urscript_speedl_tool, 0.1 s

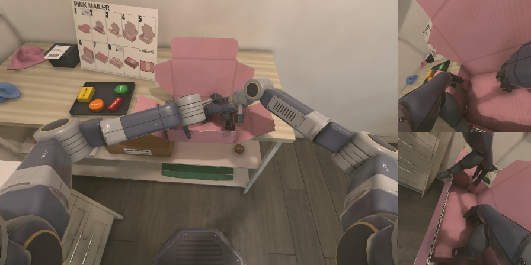R 66 580 446, 0 100 1, -93 -1 36, 78, tips 15 0 124, 21 93 125, 4 92 124, -13 94 121, -28 95 107. L -74 536 423, -4 100 7, 49 8 -87, 96, tips 13 37 105, 20 -105 124, 5 -115 123, -13 -107 121, -31 -124 85. Base. Head 0 55. Camera 596, 0 82 57, 100 0 0

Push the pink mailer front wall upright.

speedl(in_tool([0.000, 0.000, 0.000, 0.00, 0.00, 0.00]), a=5) # right
rq_move(53) # right
set_thumb([0.000, 0.000, 0.000]) # right
set_index([0.000, 0.000, 0.000]) # right
set_middle([0.000, 0.000, 0.000]) # right
set_ring([0.000, 0.000, 0.000]) # right
set_little([0.000, 0.000, 0.000]) # right
speedl(in_tool([0.000, 0.000, 0.000, -0.02, -0.02, 0.02]), a=5) # left
rq_move(0) # left
set_thumb([0.000, 0.000, 0.000]) # left
set_index([0.000, 0.000, 0.000]) # left
set_middle([0.000, 0.000, 0.000]) # left
set_ring([0.000, 0.000, 0.000]) # left
set_little([0.000, 0.000, 0.000]) # left
set_base([0.000, 0.000, 0.00])
set_head([0.00, 0.00])
